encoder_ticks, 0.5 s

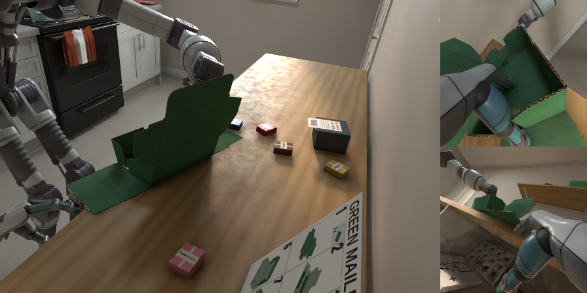R joints 4 13 30 99 117 -67 -95, 503 -363 764, 65 55 -53, 40 34 85, 119, tips 21 -14 152, 30 130 153, 6 130 155. L joints 85 38 -75 96 91 -56 -57, 697 10 872, 20 -6 -98, 19 98 -2, 115, tips 23 10 151, 30 -121 156, 6 -130 154. Torso joints 477. Base. Camera 1086 -780 1416, -29 80 -52, 92 38 7
2096,2194,2384,3171,3376,1287,971,119,21,-14,152,30,130,153,6,130,155,3021,2478,1200,3143,3088,1405,1402,115,23,10,151,30,-121,156,6,-130,154,477,0,0,2048

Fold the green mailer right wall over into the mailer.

2097,2194,2383,3170,3376,1288,972,119,21,-14,152,30,130,154,6,131,155,3016,2477,1198,3138,3085,1410,1400,112,26,9,151,29,-117,157,6,-130,155,476,0,0,2048
